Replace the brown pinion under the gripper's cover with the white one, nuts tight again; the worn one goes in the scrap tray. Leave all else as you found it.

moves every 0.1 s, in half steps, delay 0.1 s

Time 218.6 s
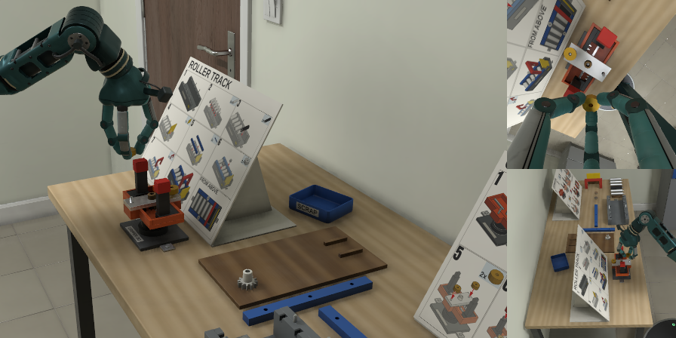C522 R444615564500600499415500447019t500481653i515509652m485509652e371583570

R481542602502482500500t500511495i491493495m510492494
R482548594502482500500i490492495m511492494
R486556581502484500500t500513494i488491494m512491493
R489566565502486500500t500515493i487490492m514490492
R492572543502488500500i486490492m515489491
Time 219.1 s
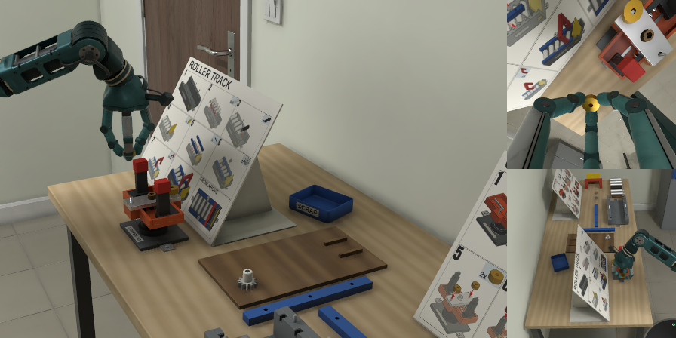C522 R440628588499600499425499434019t500481653i515509652m485509652e363585576

R494572525502490498500i486490492m515489491
R496572512500494498500i486490492m515489491
R499570504500496498500i486490492m514489491
R500566500500496500500i486490492m514489491
R500558498i486489492m514489492
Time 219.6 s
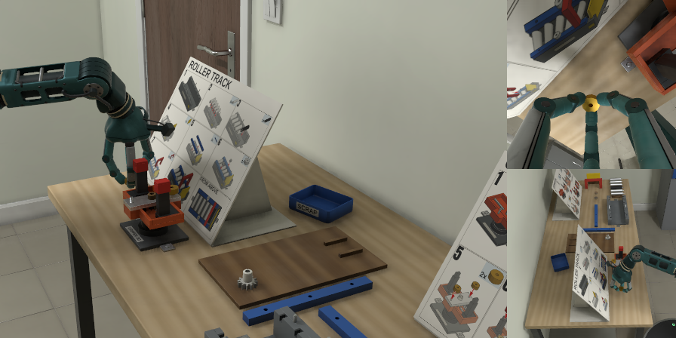C522 R439646593500600499430499429019t500481653i515509652m485509652e361585577

R500544498500498498500i487489492m514489492
R500530500i487489492m514489492
R500514500t500513494i489490493m511490493
R500504500t500511495i492492495m509491495
Ri492492495m509491495
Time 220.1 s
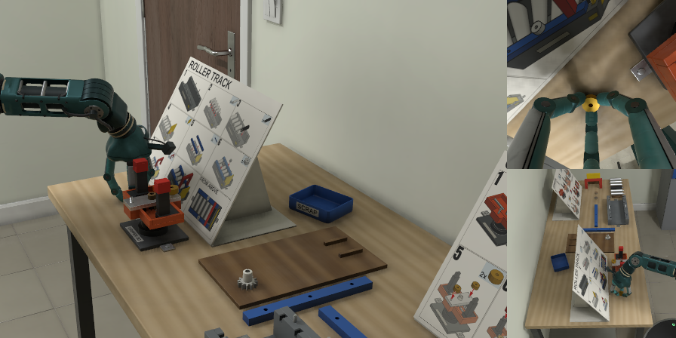C522 R439655593500600500430500428019t500481653i515509652m485509652e362585577

Rt500512495i492492495m509491495
Rt500509496i494494496m507493496
Rt500503499i498498499m502498499
Rt500499500i501500500m499500500
Rt500499500
Rt500498500i501501500m499501500
